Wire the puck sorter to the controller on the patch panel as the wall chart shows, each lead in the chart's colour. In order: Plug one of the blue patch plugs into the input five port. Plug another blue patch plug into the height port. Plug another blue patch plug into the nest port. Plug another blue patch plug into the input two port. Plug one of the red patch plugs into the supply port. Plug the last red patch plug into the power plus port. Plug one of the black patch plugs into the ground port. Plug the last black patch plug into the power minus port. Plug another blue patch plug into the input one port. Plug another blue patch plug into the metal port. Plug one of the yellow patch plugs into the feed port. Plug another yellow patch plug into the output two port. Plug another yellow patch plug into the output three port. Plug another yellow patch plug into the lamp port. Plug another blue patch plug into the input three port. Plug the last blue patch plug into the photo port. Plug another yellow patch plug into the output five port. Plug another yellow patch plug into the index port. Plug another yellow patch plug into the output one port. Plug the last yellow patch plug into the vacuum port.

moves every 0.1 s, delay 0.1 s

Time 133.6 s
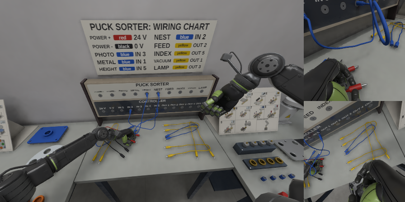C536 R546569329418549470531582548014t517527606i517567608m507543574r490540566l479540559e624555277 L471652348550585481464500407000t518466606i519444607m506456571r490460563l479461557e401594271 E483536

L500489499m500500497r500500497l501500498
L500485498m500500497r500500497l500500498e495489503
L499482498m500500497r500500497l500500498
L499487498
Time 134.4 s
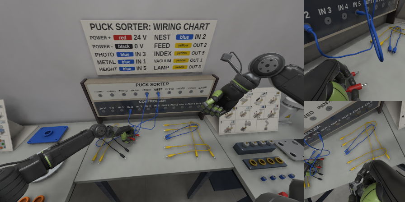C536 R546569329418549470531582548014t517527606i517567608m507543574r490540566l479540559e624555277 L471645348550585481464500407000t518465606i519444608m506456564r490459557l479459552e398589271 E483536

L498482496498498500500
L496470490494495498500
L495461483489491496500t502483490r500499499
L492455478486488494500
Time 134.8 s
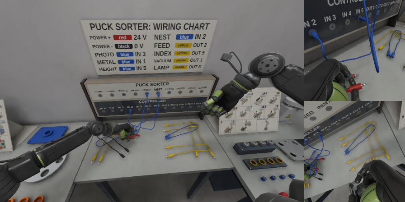C536 R546569329418549470531582548014t517527606i517567608m507543574r490540566l479540559e624555277 L469634344554582478472493404000t518465606i519444608m506455563r490458557l478458551e393583270 E483536

L490454473483486491500
L488454472481486489500e477476483
L488453472481486488500
L490453472483487487500
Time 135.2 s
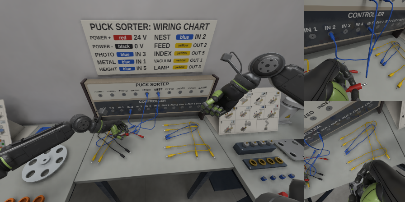C536 R546569329418549470531582548014t517527606i517567608m507543574r490540566l479540559e624555277 L466614333570566472489471405000t518465606i519444608m506455563r490458556l478458551e382573262 E483536

L491453473484488486500
L493452477486489485500
L495450481487491485500
L498448488489492486500
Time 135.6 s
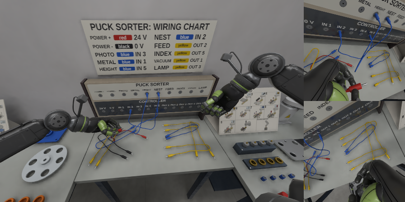C536 R546569329418549470531582548014t517527606i517567608m507543574r490540566l479540559e624555278 L464593324586544474497453412000t518465606i519444608m506455563r490458556l478458551e376568253 E483536

L500446494491493487500e495484494
L500445498493494487500e497485497
L500446499494494487500e498488498
L500446498495495487500e499489499
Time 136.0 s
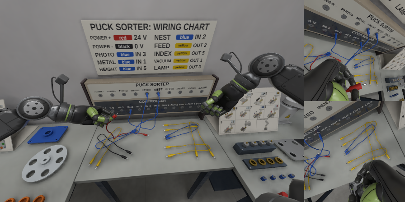C536 R546569329418549470531582548014t517527606i517567608m507543574r490540566l479540559e624555278 L464567323596521480496443418000t518465606i519444608m506455563r490458556l478458551e374562250 E483536

L500446497495495487500e498487498
L499444498496495487500
L499445498497495487500
L499444497499496487500
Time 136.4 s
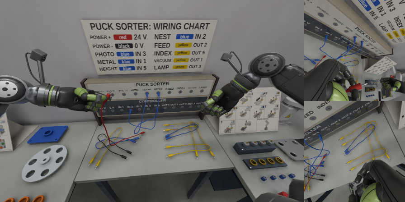C536 R546569329418549470531582548014t517527606i517567608m507543574r490540566l479540559e624555278 L464545323599505486491440420000t518465606i519444608m506455563r490458556l478458551e374556250 E483536

L499446497499496487500
L499446498500496487500
L499445498501496487500e502486502
L499447497501497488500e503484503
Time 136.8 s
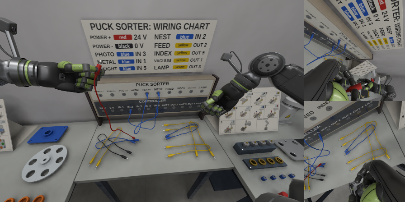C536 R546569329418549470531582548014t517527606i517567608m507543574r490540566l479540559e624555278 L464519322598484492484443420000t518465606i519444608m506455563r490458556l478458551e374551251 E483536

L500451497501498489500
L499463498502498492500
L499476499502498495500
L498488499501499497500
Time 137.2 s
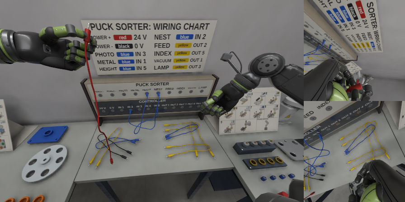C536 R546569329418549470531582548014t517527606i517567608m507543574r490540566l479540559e624555278 L464505322597475494481446418000t518465606i519444608m506455563r490458556l478458551e375547252 E483536

hold
L499499498
hold
hold
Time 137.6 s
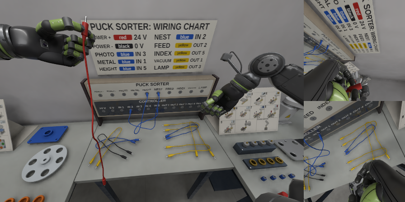C536 R546569329418549470531582548014t517527606i517567608m507543574r490540566l479540559e624555278 L464504322596473494480446418000t518465606i519444608m506455563r490458556l478458551e376546252 E483536

hold
hold
L499500497
hold
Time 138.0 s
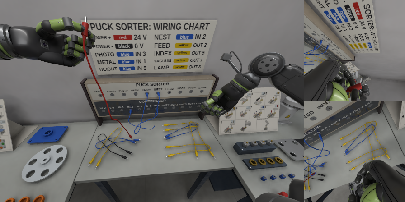C536 R546569329418549470531582548014t517527606i517567608m507543574r490540566l479540559e624555278 L464504322596473494480446418000t518465606i519444608m506455563r490458556l478458551e375547252 E483536

hold
hold
hold
hold
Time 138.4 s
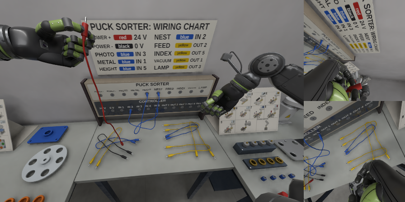C536 R546569329418549470531582548014t517527606i517567608m507543574r490540566l479540559e624555278 L464504322596473494480446418000t518465606i519444608m506455563r490458556l478458551e375547252 E483536

hold
hold
hold
hold
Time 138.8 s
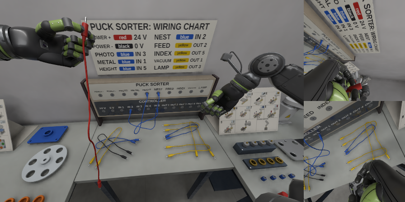C536 R546569329418549470531582548014t517527606i517567608m507543574r490540566l479540559e624555278 L464504322596473494480446418000t518465606i519444608m506455563r490458556l478458551e375547252 E483536

hold
hold
hold
Lt501484490r500499500
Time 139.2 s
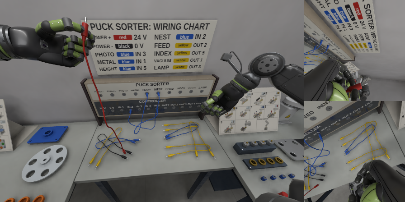C536 R546569329418549470531582548014t517527606i517567608m507543574r490540566l479540559e624555278 L464504322596473494480446418000t518465606i519444608m506455563r490458556l478458551e375547252 E483536

hold
hold
hold
hold
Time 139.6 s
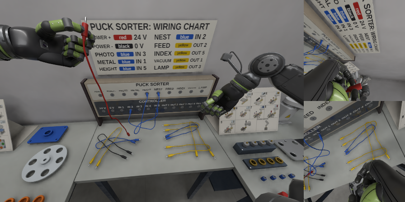C536 R546569329418549470531582548014t517527606i517567608m507543574r490540566l479540559e624555278 L464504322596473494480446418000t517465606i519444608m506455563r490457556l478458551e375547252 E483536

hold
hold
hold
hold
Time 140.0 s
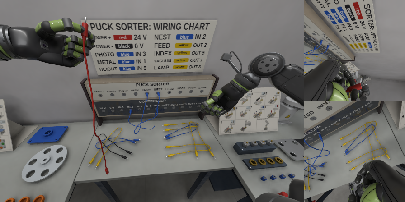C536 R546569329418549470531582548014t517527606i517567608m507543574r490540566l479540559e624555278 L464504322596473494480446418000t517465606i519444608m506455563r490457556l478458551e375547252 E483536

hold
hold
hold
hold
